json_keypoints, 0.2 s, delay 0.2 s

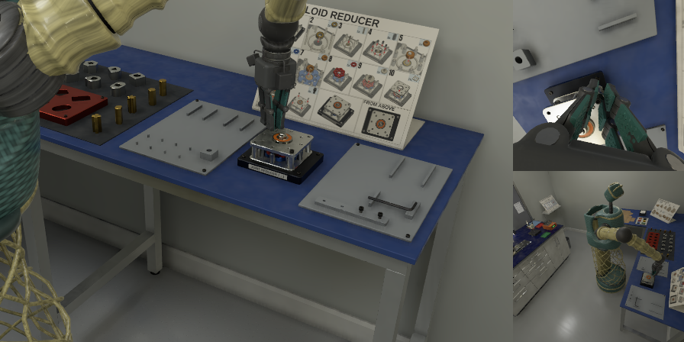R 712 -167 74, 1 0 -100, 94 -33 1, 12. Base. Camera -330 -1062 722, 64 58 -50, 69 -72 5
{"arm": {"points": [710.9, -167.1, 194.0, 696.7, -161.2, 73.9, 727.2, -171.9, 74.1]}, "base": [0.0, 0.0, 0.000]}

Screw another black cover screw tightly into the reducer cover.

{"arm": {"points": [712.9, -169.1, 193.7, 698.3, -163.7, 73.7, 728.2, -174.2, 73.7]}, "base": [-0.1, 0.0, 0.000]}
